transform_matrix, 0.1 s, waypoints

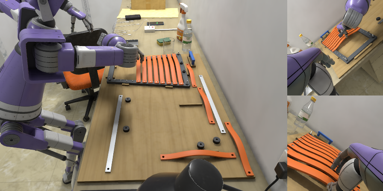R 533 52 852, 33 -16 -93, 85 -38 37, 32, tips 15 23 125, 24 70 126, 6 70 126, -10 38 63. L 304 357 985, 0 0 -100, -82 57 0, 96, tips 15 12 123, 21 -106 124, 4 -106 125, -13 -107 122. Base. Camera 77 -1004 1479, 33 72 -61, 90 -44 -3
right matrix: 0.410 0.851 0.329 0.533 0.912 -0.378 -0.160 0.052 -0.011 0.365 -0.931 0.852; gripper: 0.032; thumb: 0.015 0.023 0.125; index: 0.024 0.070 0.126; middle: 0.006 0.070 0.126; ring: -0.010 0.038 0.063
left matrix: -0.568 -0.823 0.004 0.304 -0.823 0.568 -0.001 0.357 -0.002 -0.004 -1.000 0.985; gripper: 0.096; thumb: 0.015 0.012 0.123; index: 0.021 -0.106 0.124; middle: 0.004 -0.106 0.125; ring: -0.013 -0.107 0.122
base: 0.000 0.000 0.000

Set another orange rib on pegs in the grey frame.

right matrix: 0.406 0.851 0.334 0.533 0.914 -0.373 -0.161 0.034 -0.012 0.370 -0.929 0.867; gripper: 0.035; thumb: 0.015 0.021 0.125; index: 0.024 0.072 0.126; middle: 0.006 0.072 0.126; ring: -0.010 0.039 0.064
left matrix: -0.568 -0.823 0.004 0.304 -0.823 0.568 0.000 0.357 -0.002 -0.004 -1.000 0.986
